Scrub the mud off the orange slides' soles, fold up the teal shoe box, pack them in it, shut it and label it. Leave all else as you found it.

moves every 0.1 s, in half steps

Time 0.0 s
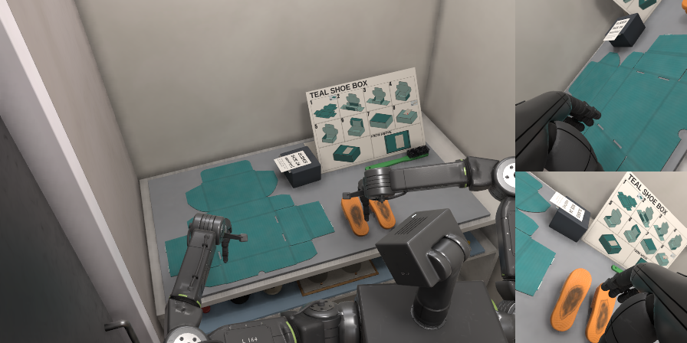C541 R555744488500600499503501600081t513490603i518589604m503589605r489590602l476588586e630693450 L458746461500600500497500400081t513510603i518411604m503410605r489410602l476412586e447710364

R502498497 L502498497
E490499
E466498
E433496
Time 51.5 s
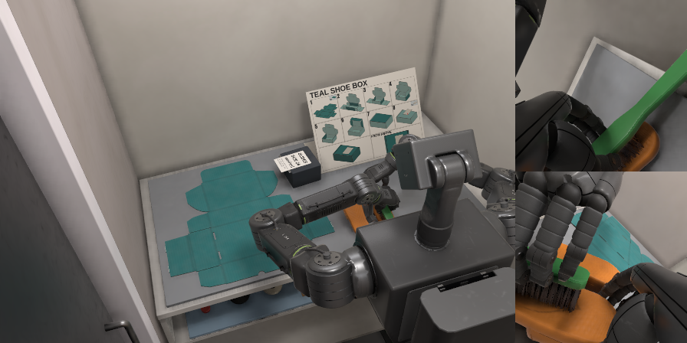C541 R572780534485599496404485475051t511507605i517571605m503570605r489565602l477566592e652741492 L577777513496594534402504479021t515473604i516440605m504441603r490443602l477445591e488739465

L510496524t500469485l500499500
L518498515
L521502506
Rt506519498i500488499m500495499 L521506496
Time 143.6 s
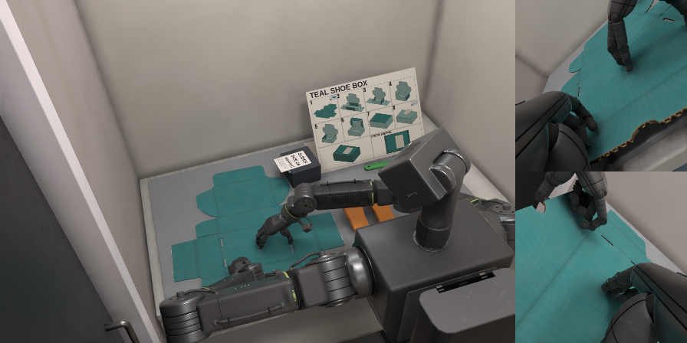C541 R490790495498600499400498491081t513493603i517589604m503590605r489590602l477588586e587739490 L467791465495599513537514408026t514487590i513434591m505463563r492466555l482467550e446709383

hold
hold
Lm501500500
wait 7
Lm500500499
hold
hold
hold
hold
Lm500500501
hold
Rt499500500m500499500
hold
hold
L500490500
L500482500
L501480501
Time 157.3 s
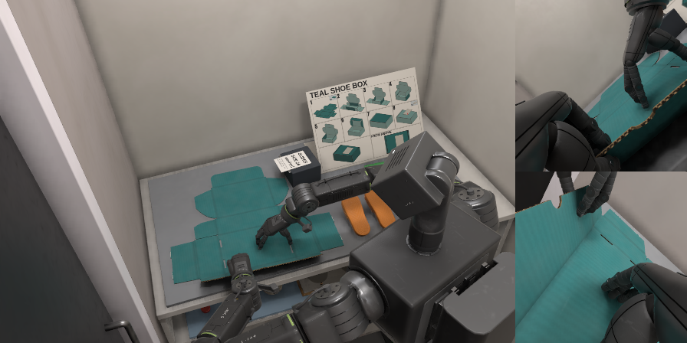C541 R490790495498600500401498490081t513492603i517589604m503588605r489590602l477588586e587738510 L466782468491588547517548414000t513476603i517466602m504465603r490462602l476460592e451727361

E442500
Rt501501500m500501500
hold
Rt500499500m501502500
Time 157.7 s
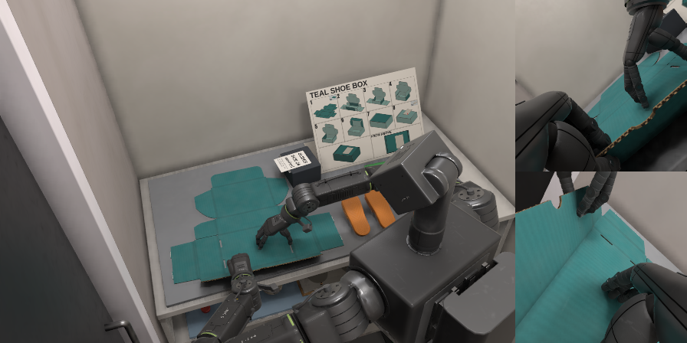C541 R490790495498600500401498490081t513493603i517589604m503588605r489590602l477588586e587739510 L466782468491588547517548414000t513476603i517466602m504465603r490462602l476460592e451727361

Rm501502500
hold
hold
R503500500m500502500
Rt500501500
hold
Rt500501500m500501499
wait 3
Rm500499501
Rt500501500
hold
Lt502474490i498513492m502515487
Rm500499500
hold
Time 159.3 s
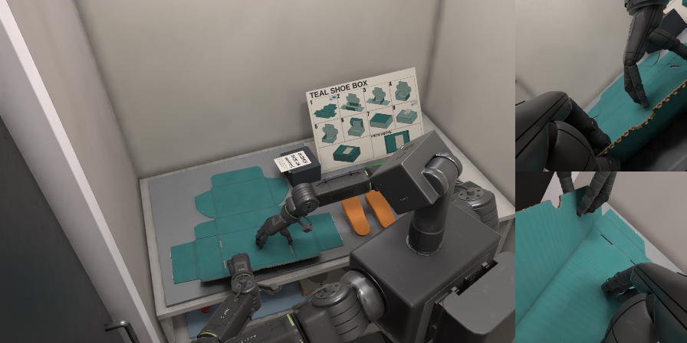C541 R490790495499600500401498490081t513493603i517589604m504590605r489590602l477588586e587738510 L466783468491588547517548414000t513476603i517466602m504465603r490462602l476460592e451727361

Rt500501501
hold
hold
Rt499500500
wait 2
Rt500500499
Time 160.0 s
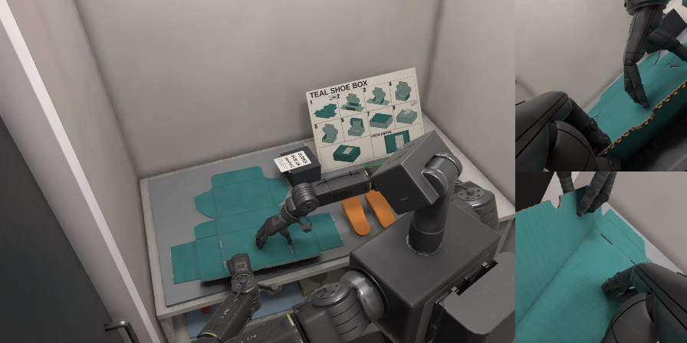C541 R490790495499600500401499490081t513493604i517589604m504590605r489590602l477588586e587738510 L466783468491588547517548414000t513476603i517466602m504465603r490462602l476460592e451727361

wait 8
Rm499500500
hold
hold
hold
hold
hold
hold
hold
Rm501500500
hold
hold
hold
R501490499t500508503i500494501m500497500r500497500l500498501
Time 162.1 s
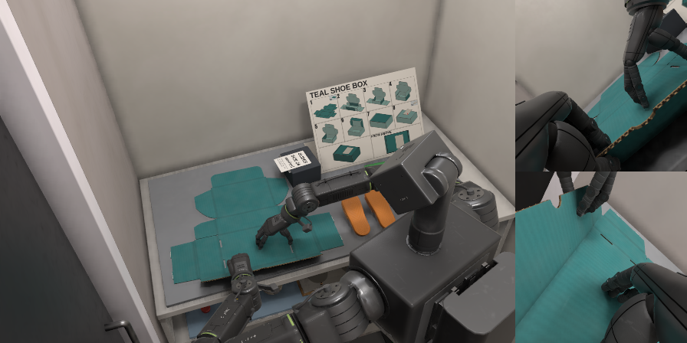C541 R490790495499600500401498490081t513493603i517589604m504590605r489590602l477588586e587738510 L466783468491588547517548414000t513476603i517466602m504465603r490462602l476460592e451727361

R501482501t499515502i500489501m500491500r500492500l500494503
R500474503t499516501i500486501m500488500r500488500l500492504 L503500494
R500474506t500509500i500488500m500488500r500488500 L505500490
R498482510500498503500t500507499i500489500m500488500r500488500l500494503 L506500480500498500500
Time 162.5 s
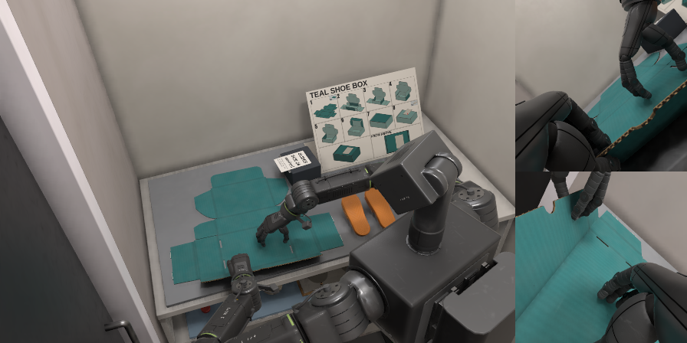C541 R489787495499600500401499490054t512509605i517574606m504578605r490578602l477580590e587737511 L466783467491588547517548414000t513476603i517466602m504465602r490462602l476460592e451727360

R499488517497498506500t500508500i500489500m500488500r500488500l500491502 L508498473500496500500
R499494531493496510500t500509500i500488500m500488500r500488500l500489501 L510500466
R500496544491494514500t500509500i500488500m500488500r500488500l500489500 L510500461499494499500
R501498557488492517500t500510500i500487500m500488500r500488500l500493499 L510500458497494500500
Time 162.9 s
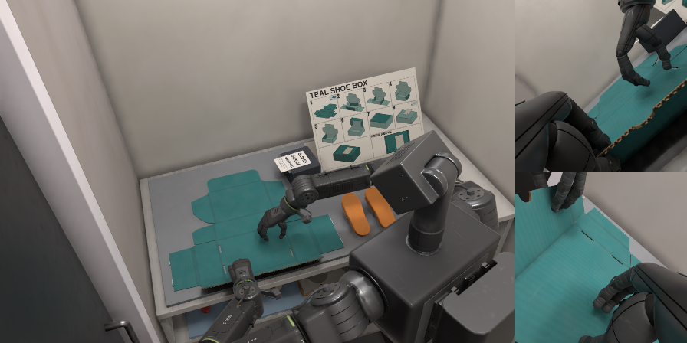C541 R489786499494600496401494488030t513518605i517559606m504562605r490562602l477567592e588737511 L467782462490588547518548414000t513476603i517466602m504466602r490462602l476460592e452726356

R500500565487490518500t500510500i500489500m500488500r500488500l500492499 L510500458497494500500
R499500572486490521500t500510500m500489500l500488500 L512500459500494500500
R499500572485490522500t500504500m500494500r500494500l500488500 L510500461
R500500568485490522500t501506498i500496499m500498499l500492500 L508500468500496500500
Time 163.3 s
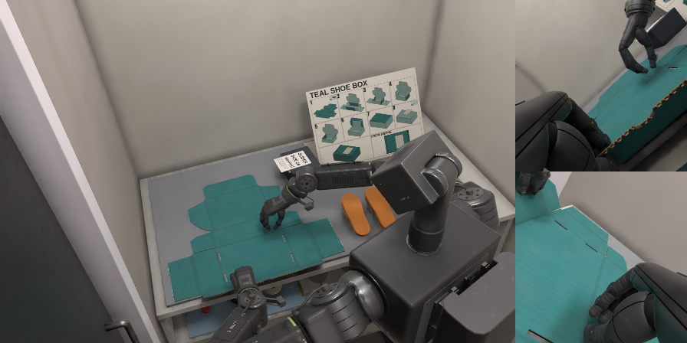C541 R488786511484598488403482483007t513529605i517548606m504549606r490551602l477554592e590740510 L469782456488588547521548415000t513476604i517466602m504466602r490462602l476460592e454723352

R500500562488490519500t500502500i501499500m500499500r500498500l500496500 L507500475
R501500551491492517500t500501500 L505500485i498512493m502514489
R500500538494494514500i500501500
R502500523 L502500496
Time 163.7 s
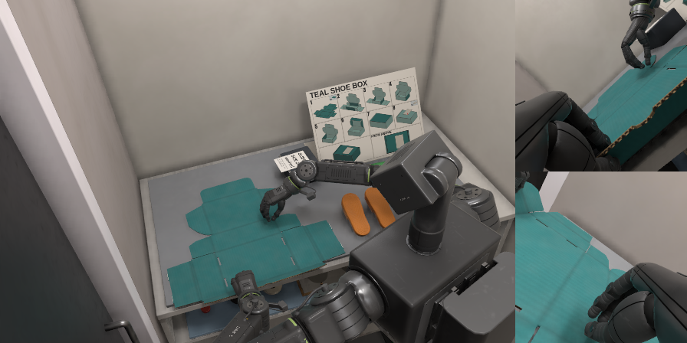C541 R487786520476595480406472480004t513531604i518547605m504548606r490549602l477550592e588744508 L469782453488588546522548415000t513476604i517466602m504466602r490462602l476460592e454722350

hold
R503498503499500501500
R503498500
hold
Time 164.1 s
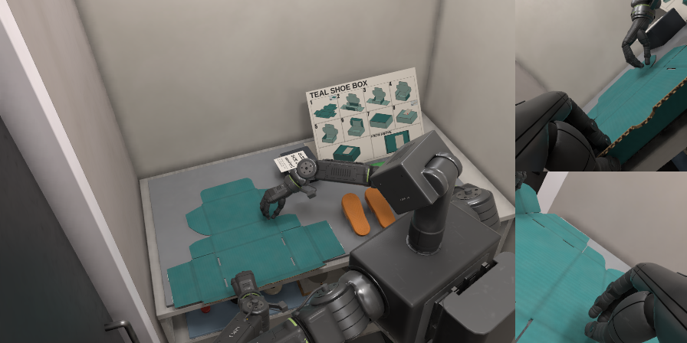C541 R487786521474594479407470479004t513531604i517548605m504548606r490549602l477550592e587744508 L469782452488588546522548415000t513476604i517466602m504466602r490462602l476460592e455722349

hold
R500504497501500501500
R496510496
R492516494503498500500
R489518494503498500500
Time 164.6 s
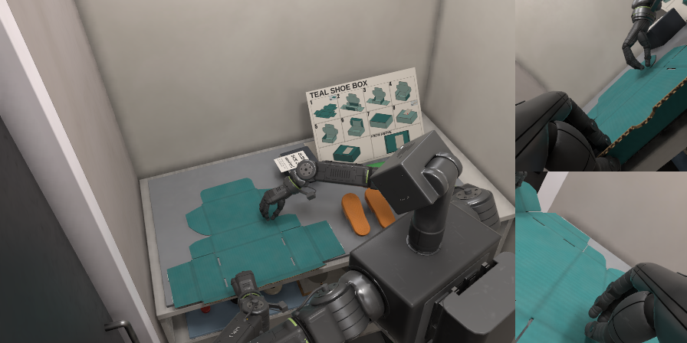C541 R486787521474594479407469479004t513531604i517548605m504548606r490549602l477550592e586745507 L469782452488588546522548415000t513476604i517466602m504466602r490462602l476460592e455722349

R490518495503498500500
R492514494503498500500
R497510497
hold
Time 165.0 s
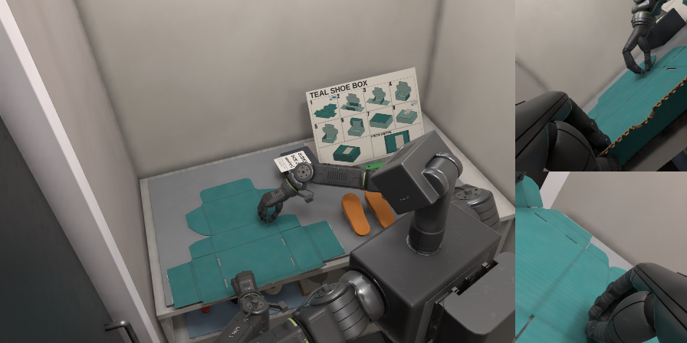C541 R485789520474595480407470478003t513532604i517548605m504548606r490549602l477550592e584745506 L469782452488588546522548415000t513477604i517467602m504466602r490462602l476460592e454722349

hold
Rt499497501
Lt502473489i498510494m502513490
hold
Rt499496501 L501498499499496499500
L502494496499490499500
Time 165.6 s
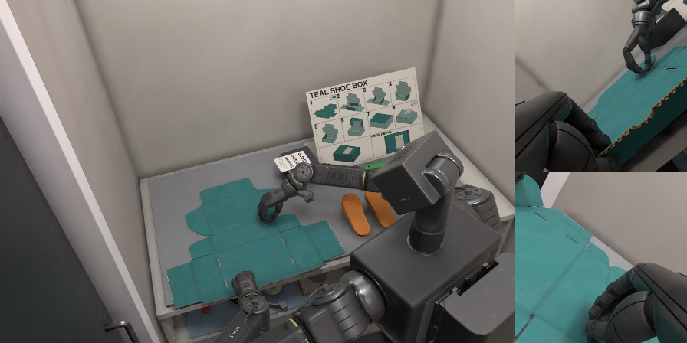C541 R485789520474595481407470477003t513533604i517548605m504548606r490549602l477550592e584745506 L469782452487588546523548415000t513477604i517466602m504466602r490462602l476460592e454722350

L503488497496490498500
R500506497t498495501 L503478497496492498500
L500466503493496498500
Rt497494502 L498456507492498497500
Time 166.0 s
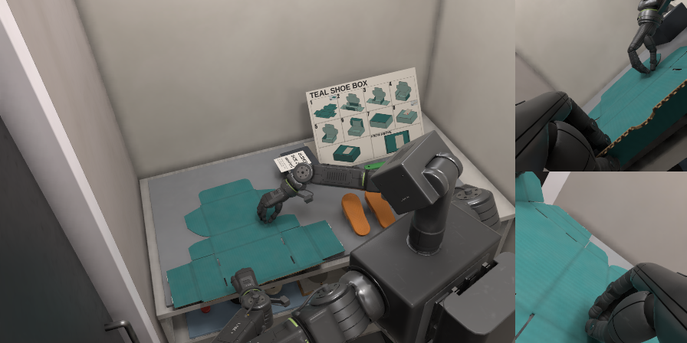C541 R484790520474595480407470477002t514533604i517548605m504548606r490549602l477550592e583745506 L469779452486589543527545415000t513476604i517467602m504466602r490462602l476460592e454721349

Rt497493502 L497448514492500497500
L497442517492500497500
Rt496492502 L493436522489500497500t503470487
L492434527489500497500
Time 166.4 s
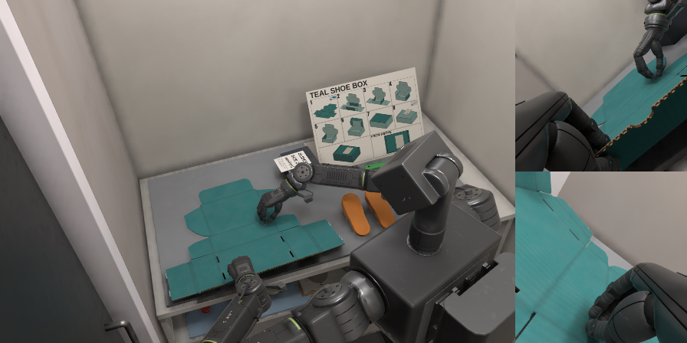C541 R484789520474595480407470477002t513533604i517548605m504548606r490549602l477550592e583745506 L468769455488592538528540413000t513476604i517467602m504467602r490462602l476460592e454718350

Rt496491502 L490432534489500497500
L491432541489500497500
Rt496490502 L491432546489500497500
Rt496489502 L491436549487500495500
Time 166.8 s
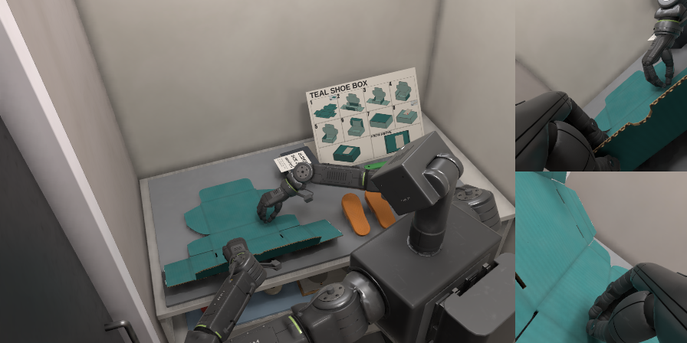C541 R484789520474595481407470477002t513534604i517548605m504548606r490549602l477550592e583745506 L466758461490594532529534410000t512476604i517467602m504466602r490462602l476460592e452718355

Rt497488502 L489440553487500495500e479494563
L485444557485500495500
Rt497488502 L485446563485500495500
Rt497487502 L485450566485500495500
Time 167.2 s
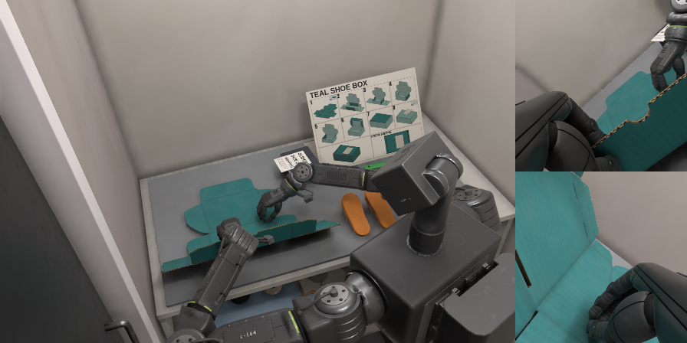C541 R484789520474595481407470477002t513533604i517548605m504548606r490549602l477550592e583745506 L464750470493597523529525408000t512476604i517466602m504466602r490462602l476460592e448717366

L485454566485500495500
Rt497486503 L485460566486500497500
L485468563486500497500
Rt497486503 L485476560487498498500
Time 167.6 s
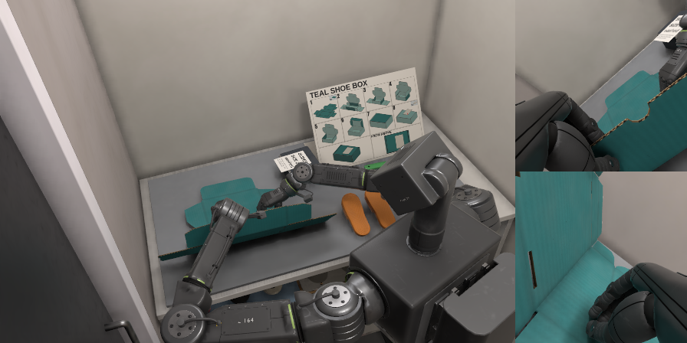C541 R484789520474595481407470477003t512533604i517548605m504548606r490549602l477550592e583745506 L461744481496599515529515406000t512476604i517466602m504466603r490462602l476460592e446715379

Rt497485503 L488480555489498497500
L490484548492498497500t505471488m502513489
L491488541493500498500l501501499
Rt497485502 L493492531494500500500
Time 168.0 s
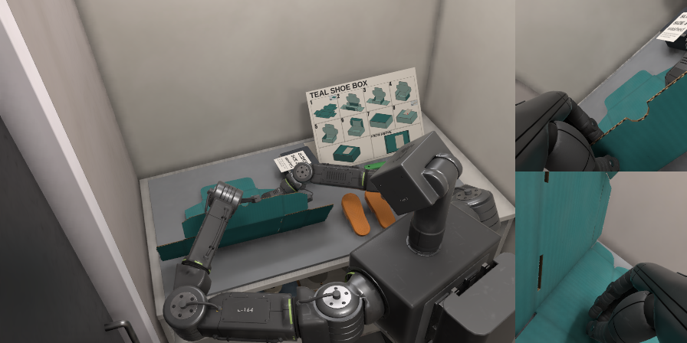C541 R484789520474595481407470477003t512532604i517548605m504548606r490549602l477550592e583745506 L458741488498600509530509405000t512476604i517466603m504466603r490462602l477460592e446714390

Rt497484502 L496494522
hold
hold
Rt498484503
Rt498483503
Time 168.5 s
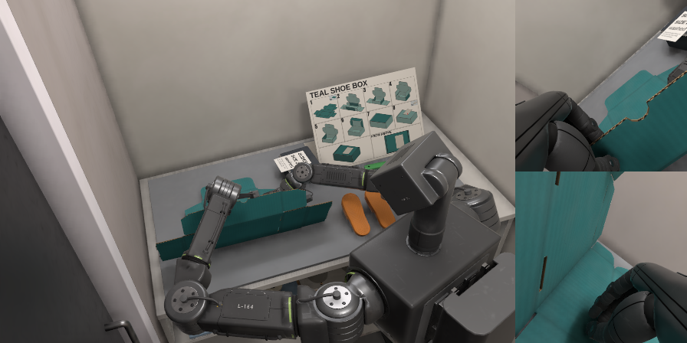C541 R484789520474595481407470477003t512532604i517548605m504548606r490549602l477550592e583745506 L458741490498600507530508405000t512476604i517466603m504466603r490462602l477460591e447714393

hold
Rt498483502 L501500504
R504510502496500498500 L500500511499498499500t506471488l499500500
R503510503490500498500 L496500520496498498500
R504510504485500495500 L493498528493500498500
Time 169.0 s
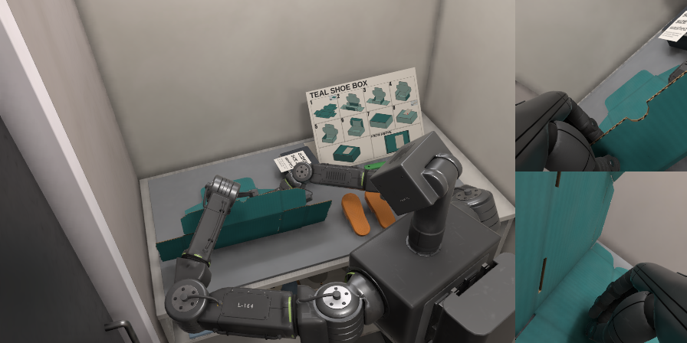C541 R484789520474594478407470478004t512531604i517548605m504548606r490549602l477550592e582745505 L457741491498600506530507405000t513476604i517466603m504466603r490462602l476460592e447714394

R504510504482500495500 L492498535490500498500
R504510504482500495500 L490498542490500498500
R504510504485500495500 L488498546490498498500e513486556
R504510502489500497500 L490500545490498498500e513478553
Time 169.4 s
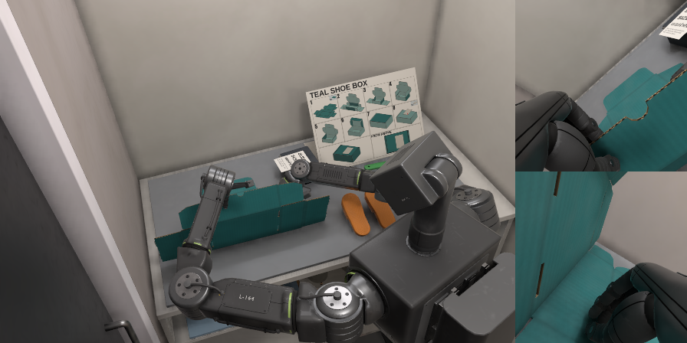C541 R484789520477592469407470481005t513531604i517548605m504548606r490549602l477550592e578744504 L455740497500600500530500405000t513476604i517465603m504465603r490462602l476459592e449712402

Rt498485503 L490500542490498498500e514472550
L493500537492500497500
L495500530493500498500
hold
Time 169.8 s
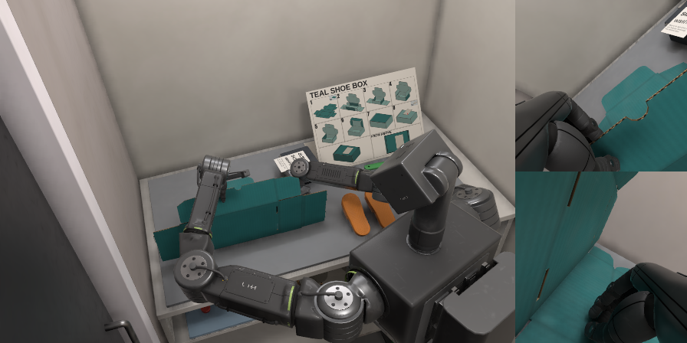C541 R484789521477591467406470482004t513531605i517548605m504548606r490549602l477550592e577743503 L453740503502600494530494405000t513476604i517465603m504465603r490462602l476459592e451709409

L498500510
Rt498486502 L501500504
hold
hold
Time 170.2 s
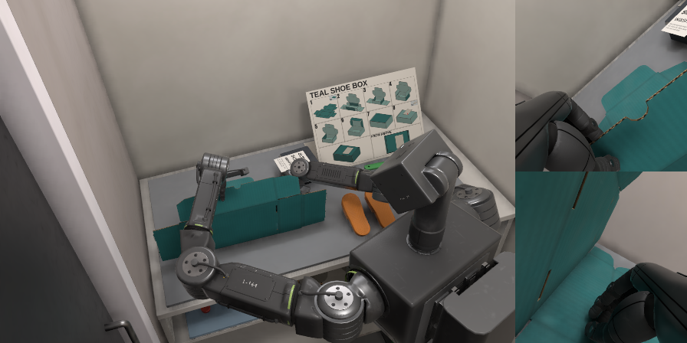C541 R484789521477592467406470482004t513531604i517548605m504548606r490549602l477550592e577743503 L453740504502600493530493405000t513476604i517465603m504465603r490462602l476459592e451708411

R506510497503500500500 L509502492504498502500
R504508496507500502500 L516504482506498503500
R504508496513500502500 L523504466510500505500i498512493l501501500
R506508495514500503500 L526504451513500505500
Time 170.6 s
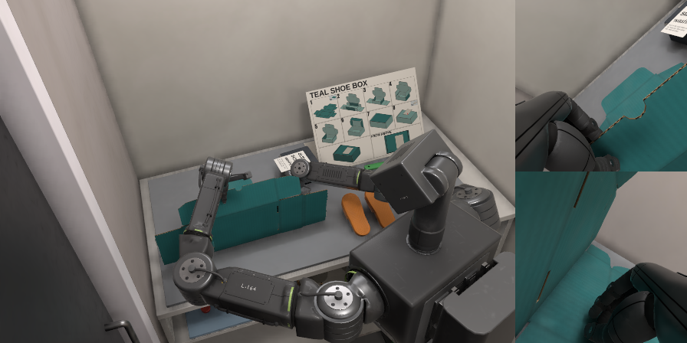C541 R484789520476593471407470480006t513529605i517548605m504548606r490549602l477550592e578744504 L455741500501600497530497405000t513476604i517465603m504465603r490462602l476460592e450709407

R506508495517500504500 L528508436515500505500e478508423
R506508495515500505500t497489502e522506509 L528512428518502505500i498513492l501502499
R506506497514500503500 L529516422518502505500
R506504497508500503500t497490501 L530520421518502505500
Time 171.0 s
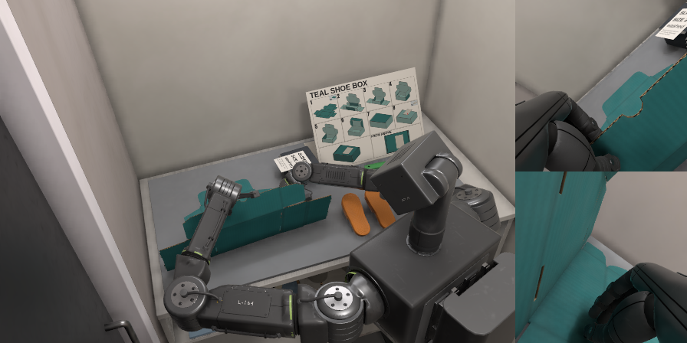C541 R484789520474594479407470478006t513529605i517548605m504548606r490549602l477550592e582744506 L459742489497600507529508405000t513475604i517465603m504466603r490462602l477461591e447711393

R504502499 L527528420518502505500
R504500499t497491501 L526534422518502505500
R504492502501500501500 L521540423518500505500
R506482500t498494501 L520544424518500505500
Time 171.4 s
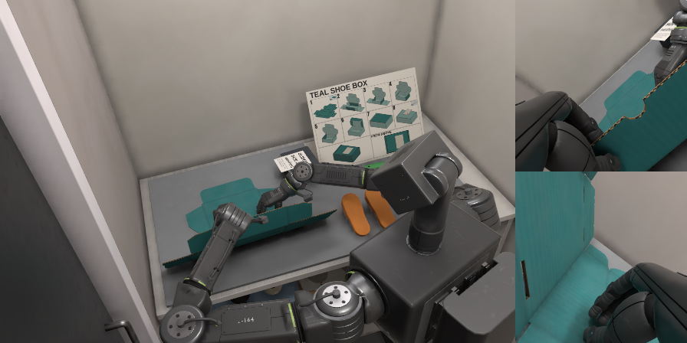C541 R484788520474595480407470477011t511525605i517548605m504548606r490549602l477550592e583744506 L462748477494598518528519406000t514475604i517465603m504466602r490462602l478462591e446714377

R507468499 L520550427518500505500
R509456498t500503500 L521552431518502505500
R511448498t502507499 L522554436518502505500
R512446495t502508499 L521556443515502505500
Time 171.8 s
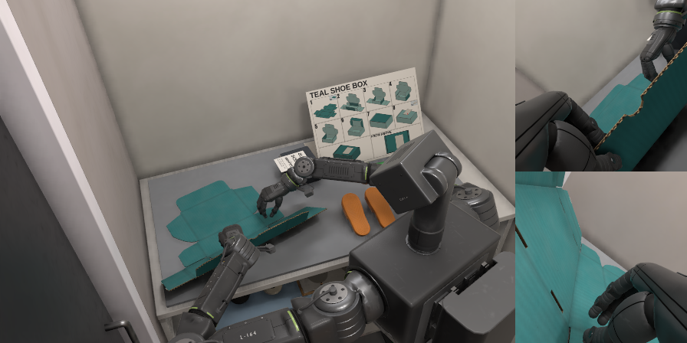C541 R485781520474595481407470477009t511527605i517548605m504548606r490549602l477550592e586742508 L465756466491596528527530408000t515475604i517465603m504468601r490462602l478462591e449716362

R510450496500500500500 L519560447514502503500t502472488m502510492
R507460493 L516562453514502503500
R506472486503502494500 L514564457514502503500
R504482475506506489500 L511566462514502503500
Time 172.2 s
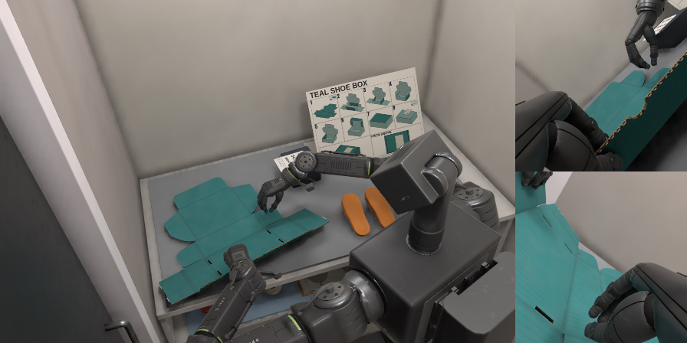C541 R486775519475595482407471478005t512530605i517548605m504548606r490549602l477550592e588739510 L467767459489593536526538411000t516475604i517465603m504468601r490462602l478462591e452717353

R502488458511510482500 L511566468511502503500t500472488
R501492445515514475500e498452518 L510564472511502503500
R501492436517518471500 L511558479511502503500
R502492438518520470500 L509552483510500502500
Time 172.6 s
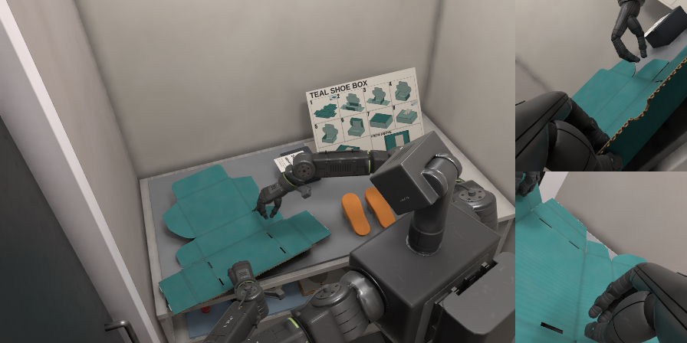C541 R486774510488599492402487484005t512530605i517548605m504548606r490549602l477550592e589732513 L468777455488590543524544414000t515475604i517466602m504468601r490462602l478462591e454720350

R501492445515518472500 L506542489507500502500m501509493
R502492458514514476500 L506534492506500500500
R500494473 L503522494
R502496487505504493500
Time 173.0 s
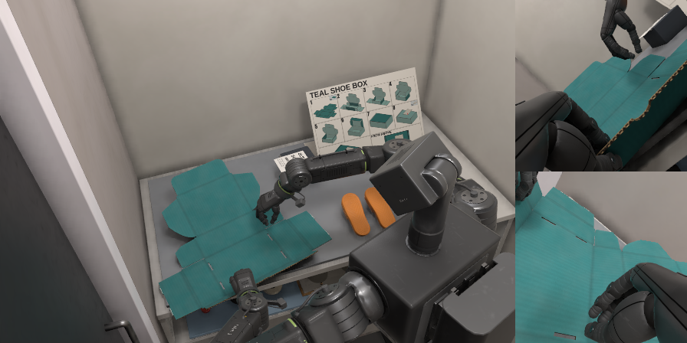C541 R486773504500600499400499491005t512530605i517548605m504548606r490549602l477550592e584726514 L468782454488588546523548415000t515475604i517466602m504467601r490462602l478462591e454722350

R503498494
Lt499472488i498512493
L503502500
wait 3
R501500499
Lt498472488
hold
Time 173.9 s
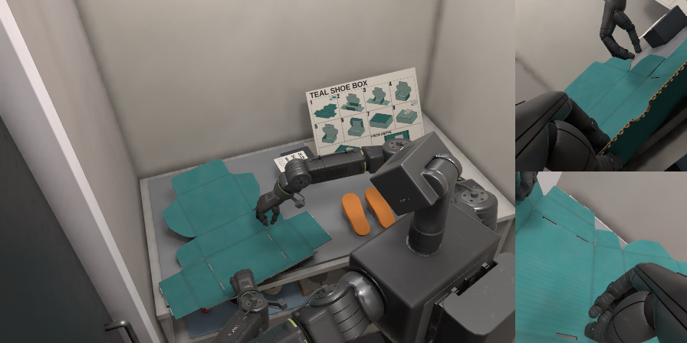C541 R486773503500600500400500491005t512530605i517548605m504548606r490549602l477550592e584726513 L469782454487588546524548415000t515475604i517466603m504467601r490462602l478462591e454722350

hold
R490506493499494501500
R477516483498486504500
R460526474498476504500
R449534468498470507500
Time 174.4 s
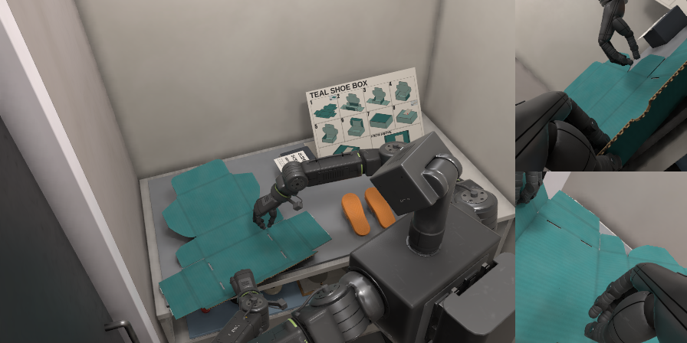C541 R483776501499600499401499485005t512530605i517548605m504548606r490549602l477550592e580728512 L469782454487588546524548415000t515475604i517466603m504467601r490462602l478462591e454722350

R439540464498466507500
R439542464498466510500 Lt497472488m501509494
R450542470498472507500
R464540476498478507500
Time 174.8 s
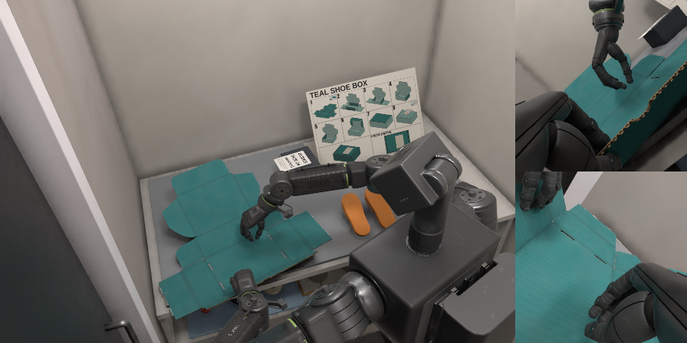C541 R473782495496600497406495466005t512530605i517548605m504548606r490549602l477550592e570733504 L469782454487588546524548415000t515475604i517466603m504467601r490462602l478462591e454722350

R481540485
R493536493
R502530496501498501500
R503524497
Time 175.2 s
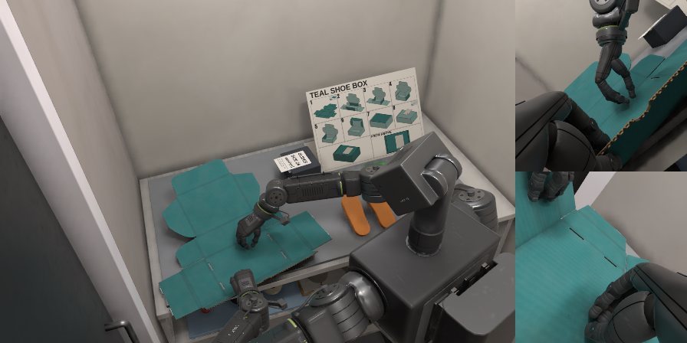C541 R470789494494600496408493461005t512530605i517548605m504548606r490549602l477550592e567737500 L469782454487588546524548415000t515475604i517466603m504467601r490462602l478462591e454723350

R503516497
hold
hold
Rt501500500 Lt496472487m501509494
hold
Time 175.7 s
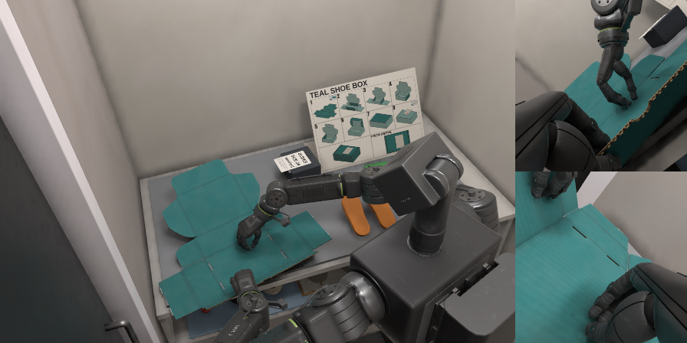C541 R470790493494600497408493461004t512531604i517548605m504548606r490549602l477550592e566738500 L469782453487588546524548415000t514475604i517465603m504467601r490462602l478462591e454723351

hold
L501500501499496499500t498485495i499506496m501505497
L503498500497490500500t501500500i500501500m500501500
L504496502497482500500t500501500i500499500m500499500r500499500l500499500e494504517
Rt502500500 L504494502496478498500t500501500i500499501m500498500r500498500l500498500
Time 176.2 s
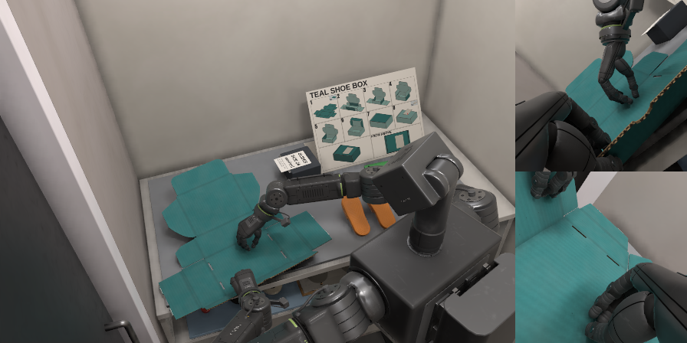C541 R470790493494600497408493461005t512531604i517548605m504548606r490549602l477550592e566738500 L469782453485588545528547416000t515478604i517465603m504466602r490462602l478462591e454723351

L506492503496476498500t500501500i500498501m500497500r500497500l499497500
L506490503496476498500t500501499i500497501m500497500r500496500l499497500
L506492503497478500500t500505499i500485502m500489501r500485501l499488501
L504492504497482500500t499511500i500479502m500481503r500483501l499480501
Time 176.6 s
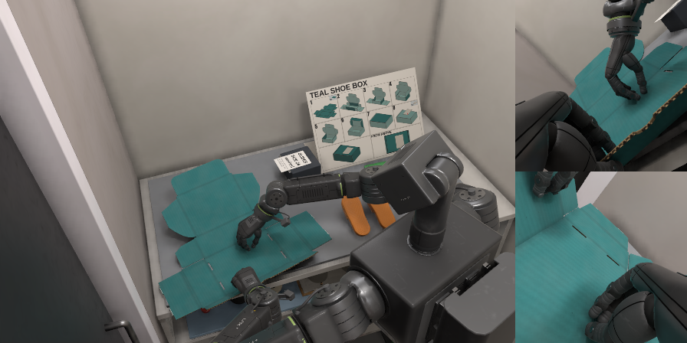C541 R470790494494600497408493461004t512531604i517548605m504548606r490549602l477550592e566737500 L469781454480589541539545420009t514482604i517459604m504461602r490455602l477456591e453725355

L500492508494488497500t499514500i500481501m500480503r500482500l500481501
L494488514489494494500t499512500i500486500m500486502r500490499l500488500
L489484521485498492500m500490501r500494499l501493500
Rt502500501 L486484526479500489500t499503500r500497500
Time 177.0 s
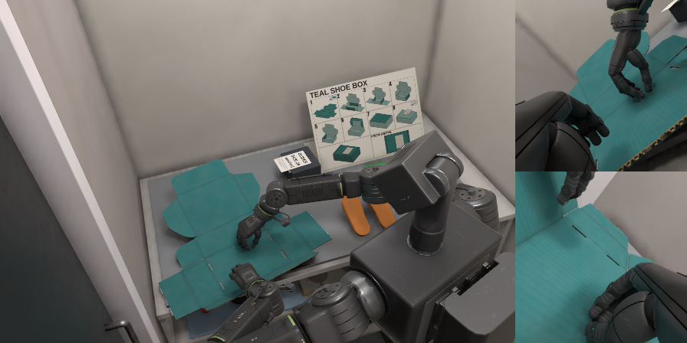C541 R470790494494600497408493461004t512531604i517548605m504548606r490549602l477550592e566737500 L468780456481592535545540420045t513497604i517438605m504440605r490438602l477436592e452726358

L485484533478500488500t499499500
L483484538476500486500t499497500
L481488539478500488500t499496500
L480492540482500489500t500495500
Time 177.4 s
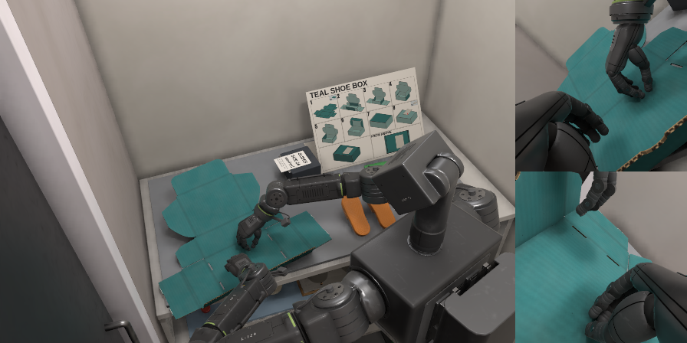C541 R470789493494600497408493461004t512531605i517548605m504548606r490549602l477550592e566737500 L466778461488597523547526416047t512496604i517437605m504437605r490436602l477434592e450725364

L481496539486500494500t500494500
Rt502499500 L482500536490500495500t501493500
Rt503499500 L483502532494500497500t501492501
L485504528496500498500t502491501
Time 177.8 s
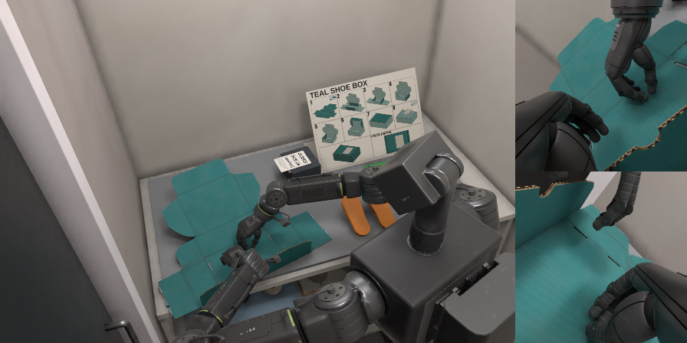C541 R470790493494600497408493461004t512531604i517548605m504548606r490549602l477550592e566737500 L463777466491598516548518414047t511496604i517437605m504437605r490436602l477434592e449725370

L491504519t502490501
Lt502490500
Rt503498501 Lt502490500
hold
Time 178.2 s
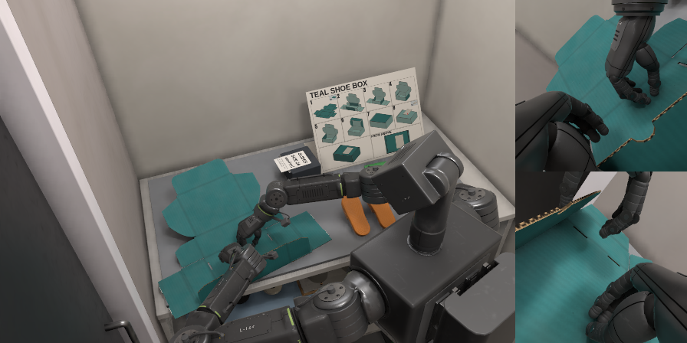C541 R470790493494600497408493461004t512531604i517548605m504548606r490549602l477550592e566737500 L462778468492599515548517414043t511493605i517437605m504437605r490436602l477434592e448726372

Rt504498501 Lt503491500
hold
Lt503491499
hold
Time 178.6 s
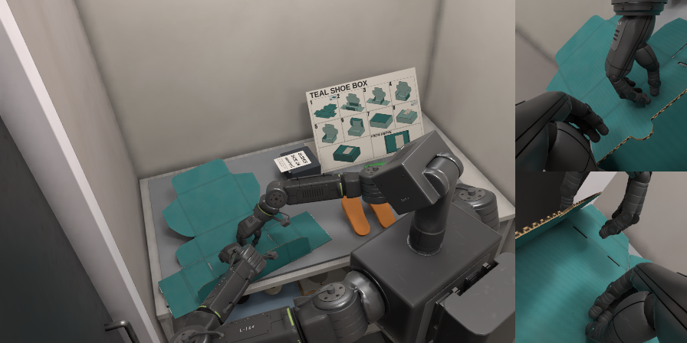C541 R470790494494600497408493461004t512531604i517548605m504548606r490549602l477550592e566737500 L462778468492599515548517414041t512491605i517437605m504437605r490436602l477434592e448726372

hold
hold
Rt504498501 L495502507500500500500
L491504511t503493500
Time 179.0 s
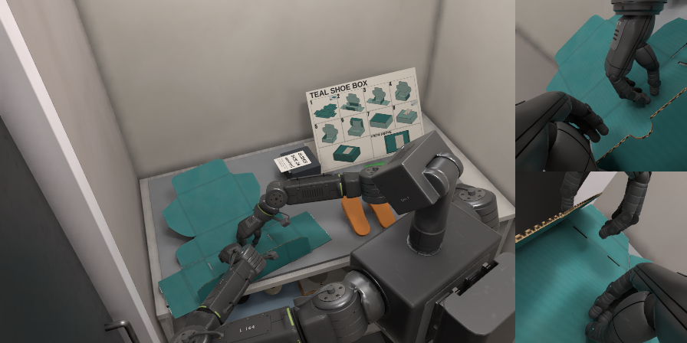C541 R470790493494600497408493461004t512531604i517548605m504548606r490549602l477550592e566737500 L462778468492599515548517414040t512490604i517437605m504437605r490436602l477434592e448726372

Rt505498501 L488506517499502499500
L487508518
L488510519497500497500
L489512518497500500500t501493500
